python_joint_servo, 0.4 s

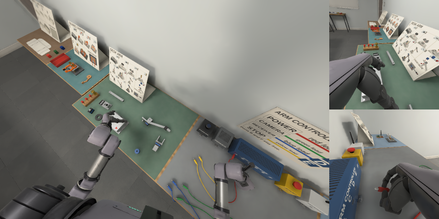R joints -19 12 102 -31 -94 155, 274 -483 869, 39 -37 -84, -76 -65 -7, 0, tips 14 36 107, 22 54 109, 5 45 62, -12 43 56, -28 40 51. L joints -28 19 132 -13 -70 103, 367 370 993, 54 -28 -79, -28 -95 15, 96, tips 15 12 123, 26 -105 124, 5 -106 125, -16 -106 122, -40 -102 103. Torso joints 565. Base. Head 17 66. Camera 217 18 1655, 39 12 -91, 29 -96 0
right.servo_j([-0.335, 0.215, 1.781, -0.543, -1.649, 2.709])
right.gripper.move(0.000)
right.move_thumb(0.014, 0.036, 0.107)
right.move_index(0.022, 0.054, 0.109)
right.move_middle(0.005, 0.045, 0.062)
right.move_ring(-0.012, 0.043, 0.056)
right.move_little(-0.028, 0.040, 0.051)
left.servo_j([-0.490, 0.326, 2.310, -0.229, -1.220, 1.803])
left.gripper.move(0.096)
left.move_thumb(0.015, 0.012, 0.123)
left.move_index(0.026, -0.105, 0.124)
left.move_middle(0.005, -0.106, 0.125)
left.move_ring(-0.016, -0.106, 0.122)
left.move_little(-0.040, -0.102, 0.103)
torso.move(0.565)
base.move(0.000, 0.000, 0.000)
head.move(0.298, 1.146)

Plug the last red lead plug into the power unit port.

right.servo_j([-0.330, 0.150, 1.765, -0.628, -1.611, 2.707])
right.move_thumb(0.020, 0.051, 0.099)
right.move_index(0.021, 0.040, 0.099)
right.move_ring(-0.012, 0.044, 0.054)
right.move_little(-0.028, 0.041, 0.050)
left.servo_j([-0.492, 0.329, 2.310, -0.225, -1.219, 1.805])
